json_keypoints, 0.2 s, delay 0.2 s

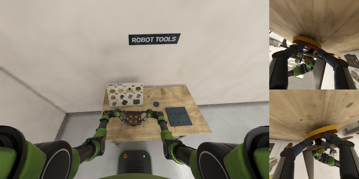R 489 -58 55, -8 82 -57, -99 0 13, 57, tips 0 -18 146, 12 31 147, -12 83 143. L 491 88 55, -11 -81 -58, 99 -3 -15, 60, tips 0 18 145, 12 -33 146, -12 -85 142. Base. Head 0 52. Camera 109 0 1023, 62 0 -79, 0 -100 0
{"right": {"points": [498.3, -155.9, 124.0, 527.6, -57.8, 50.4, 450.9, -57.8, 60.5], "thumb": [0.0, -17.5, 145.6], "index": [11.5, 30.6, 146.7], "middle": [-11.5, 83.3, 142.6]}, "left": {"points": [504.3, 185.4, 124.0, 530.7, 87.2, 49.0, 452.0, 89.4, 60.5], "thumb": [0.0, 17.8, 145.3], "index": [11.5, -33.2, 146.2], "middle": [-11.5, -84.6, 141.6]}, "base": [0.0, 0.0, 0.000], "head": [0.001, 0.901]}

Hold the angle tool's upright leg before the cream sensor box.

{"right": {"points": [502.3, -149.3, 124.7, 538.3, -52.1, 49.2, 448.8, -51.0, 62.1], "thumb": [0.0, -17.2, 145.8], "index": [11.5, 56.2, 146.6], "middle": [-11.5, 84.0, 141.2]}, "left": {"points": [508.9, 179.6, 124.8, 535.5, 81.4, 49.8, 456.8, 82.7, 62.5], "thumb": [0.0, 17.1, 145.9], "index": [11.5, -34.0, 146.6], "middle": [-11.5, -84.2, 141.4]}, "base": [0.1, 0.0, 0.000], "head": [-0.001, 0.901]}
